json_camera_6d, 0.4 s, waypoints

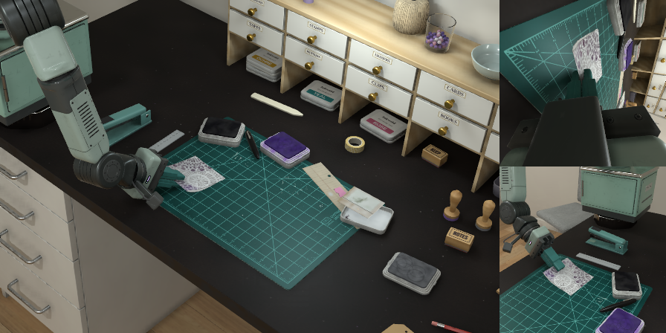R -159 25 1774, 58 11 80, 45 -86 -22, 6. Camera 1180, 4 -77 -64
{"arm": {"position": [-0.159, 0.025, 1.774], "rotation": [-0.672, -0.493, 0.553, 0.455, -0.864, -0.217], "gripper": 0.006}}

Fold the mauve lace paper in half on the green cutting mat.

{"arm": {"position": [-0.156, 0.021, 1.774], "rotation": [-0.672, -0.494, 0.551, 0.455, -0.863, -0.218], "gripper": 0.018}}
